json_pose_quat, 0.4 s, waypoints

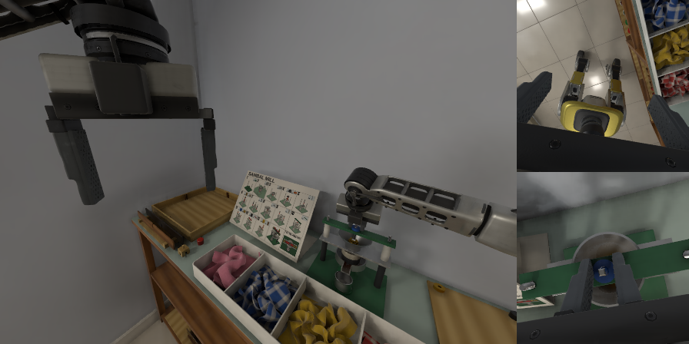R 501 -482 1051, 28 -41 -87, -83 -56 0, 23. L 341 31 1315, 0 0 -100, 0 -100 0, 110. Base. Camera 129 -27 1389, 91 -28 -30, -29 -96 0
{"right": {"position": [0.501, -0.482, 1.051], "rotation": [0.121, 0.854, -0.451, 0.228], "gripper": 0.023}, "left": {"position": [0.341, 0.031, 1.315], "rotation": [0.000, -1.000, 0.000, 0.000], "gripper": 0.110}, "base": [0.000, 0.000, 0.000]}

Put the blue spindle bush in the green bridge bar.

{"right": {"position": [0.501, -0.482, 1.049], "rotation": [0.120, 0.854, -0.451, 0.229], "gripper": 0.040}}
